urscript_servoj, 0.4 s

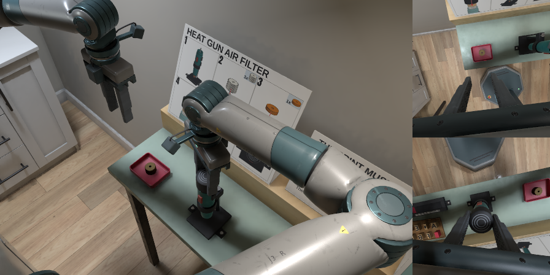R joints 89 35 -89 120 -91 90 114, 509 -124 213, 0 0 -100, 49 87 0, 51. L joints 94 36 -81 119 98 -98 75, 509 139 302, 0 0 -100, -15 -99 0, 48. Torso joints 765. Camera 125 -387 923, 53 37 -76, 57 -82 0
servoj([1.5481, 0.6057, -1.5620, 2.0876, -1.5936, 1.5747, 1.9925]) # right
rq_move(154) # right
servoj([1.6368, 0.6291, -1.4136, 2.0716, 1.7111, -1.7146, 1.3074]) # left
rq_move(160) # left
set_torso([0.765])

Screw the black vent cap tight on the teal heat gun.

servoj([1.5493, 0.6026, -1.5633, 2.0883, -1.5971, 1.5803, 2.0378]) # right
rq_move(173) # right
